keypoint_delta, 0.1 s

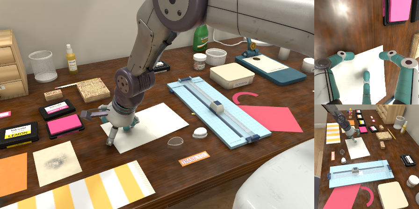R -123 453 556, -33 88 34, 18 -29 94, 55, tips 0 -34 115, 30 17 115, -30 17 115. Camera 1227, 0 55 83, 100 0 0

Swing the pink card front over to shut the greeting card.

R519502512501501499507498506t500499501i500500500m500500500
